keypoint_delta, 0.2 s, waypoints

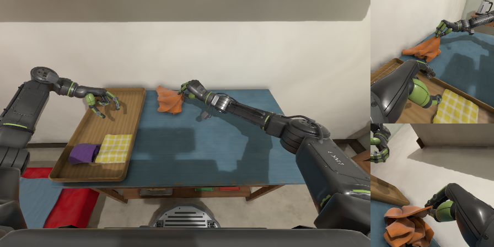R -19 447 551, -66 58 48, -47 -82 34, 0, tips 14 42 124, 26 50 126, 5 43 123, -10 43 56, -22 41 51. L -321 427 404, 44 80 -41, -67 -2 -75, 50, tips 15 -15 124, 24 -79 125, 7 -79 125, -10 -40 66, -21 -39 60. Base. Head 0 51. Camera 1329, 0 78 62, 100 0 0

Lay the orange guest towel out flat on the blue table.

R507474493501499501501499501t503520491i495488494m500495496r500500500l500500500 L505491481497512518492507510t500500500i500500500m500500500r500500500l500500500 B500500500 E500499
